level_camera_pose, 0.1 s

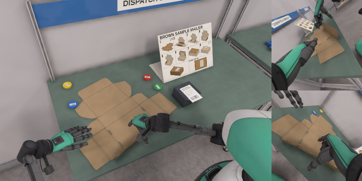R 66 852 500, 0 100 0, -67 0 74, 72, tips 15 -12 123, 16 105 124, 6 43 74, -9 40 66, -21 39 60. L -215 877 423, 20 96 18, -70 27 -66, 28, tips 58 -102 75, 26 -139 103, 4 -152 103, -17 -143 100, -39 -120 90. Base. Camera 1834, 5 74 67, 100 -7 0
R517713375500600500433500574072t500500500i500500500m500500500r500500500l500500500 L446719356520596518430527434028t500500500i500500500m500500500r500500500l500500500 B500500500

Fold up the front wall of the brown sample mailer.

Rt500500501m500500505r500500501 L446719356520596518430527434029t497499500i501495494m500499499r500498498l500499499
